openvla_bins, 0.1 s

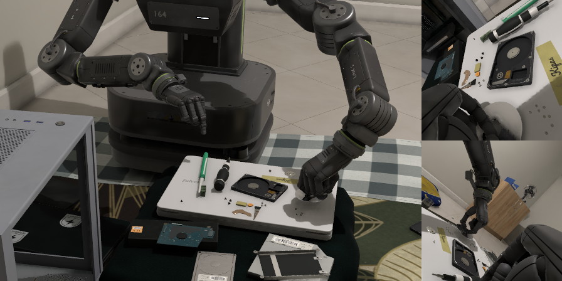R -20 -23 1424, 34 94 2, 59 -20 -78, 0, tips 18 37 67, 14 41 105, 5 36 62, -8 34 56, -19 32 50. L 212 112 1286, 4 88 46, 98 -12 16, 0, tips 15 -35 89, 16 -45 91, 6 -38 54, -8 -36 48, -18 -35 44. Camera 891, 2 -90 -43

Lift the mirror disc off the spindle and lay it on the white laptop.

128 128 128 128 128 128 0 128 128 128 128 128 128 128 128 128 128 128 128 128 128 128 128 129 129 128 128 128 0 128 128 128 128 128 128 128 128 128 128 128 128 128 128 128
